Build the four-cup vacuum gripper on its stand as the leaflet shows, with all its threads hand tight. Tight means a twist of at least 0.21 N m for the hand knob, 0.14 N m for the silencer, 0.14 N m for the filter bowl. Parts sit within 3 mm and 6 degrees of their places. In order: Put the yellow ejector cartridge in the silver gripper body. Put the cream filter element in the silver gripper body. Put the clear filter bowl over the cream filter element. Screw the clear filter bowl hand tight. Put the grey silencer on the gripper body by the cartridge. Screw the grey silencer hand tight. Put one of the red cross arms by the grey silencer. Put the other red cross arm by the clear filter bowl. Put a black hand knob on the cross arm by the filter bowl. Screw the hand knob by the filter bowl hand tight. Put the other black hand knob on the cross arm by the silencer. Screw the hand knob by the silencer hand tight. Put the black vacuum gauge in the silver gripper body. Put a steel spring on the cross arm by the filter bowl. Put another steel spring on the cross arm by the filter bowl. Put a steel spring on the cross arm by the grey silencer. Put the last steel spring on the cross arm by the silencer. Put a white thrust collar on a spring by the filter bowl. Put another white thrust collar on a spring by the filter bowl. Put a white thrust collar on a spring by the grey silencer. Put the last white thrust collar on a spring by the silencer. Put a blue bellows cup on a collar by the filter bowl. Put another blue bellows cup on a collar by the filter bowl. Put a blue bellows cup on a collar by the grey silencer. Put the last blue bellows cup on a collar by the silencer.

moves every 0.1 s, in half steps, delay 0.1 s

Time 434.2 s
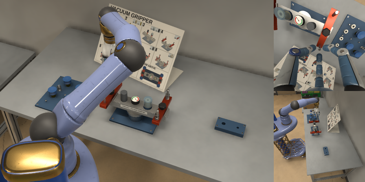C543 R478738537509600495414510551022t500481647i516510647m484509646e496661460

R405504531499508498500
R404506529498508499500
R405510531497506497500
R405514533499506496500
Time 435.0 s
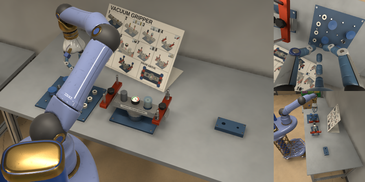C543 R438745550513599491421516559021t500481647i517510647m484509646e477665487

R414542528499504498500
R418546527
R420554526
R428560524
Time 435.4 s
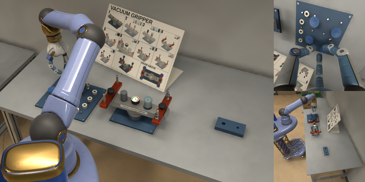C543 R420754556515598489422518560021t500482647i517509647m484509646e463673499

R448566516
R475566508502502501500
R492552502
R498534501
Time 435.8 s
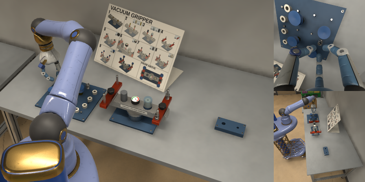C543 R411768559514598489423518561021t500482647i516509647m484509646e455682506

R501516498
hold
hold
hold
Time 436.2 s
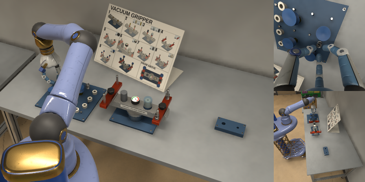C543 R411771559514598489423518561021t500482647i516509647m484509646e455684507

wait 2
R502502499
R502504499
R502506499
R501508498
R503510497
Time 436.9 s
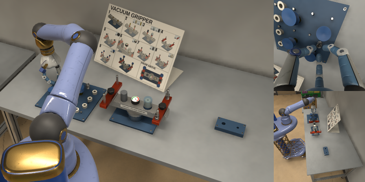C543 R411772558514598489423517561021t500482647i516509647m484509646e455684507

R503510497
R501510498
R501512498
R501512498
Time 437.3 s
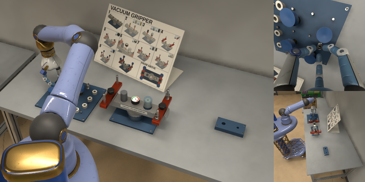C543 R412774558514598489423518561021t500482647i516509647m484509646e456685507

R501512498
R501510498
R502510499
R502510499
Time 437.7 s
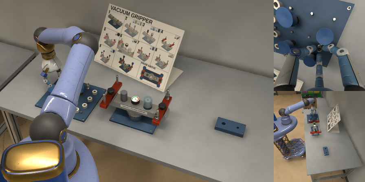C543 R412776557514598489423518561021t500482647i516509647m484509646e456686508

R501510498
R501508498
hold
R500502500
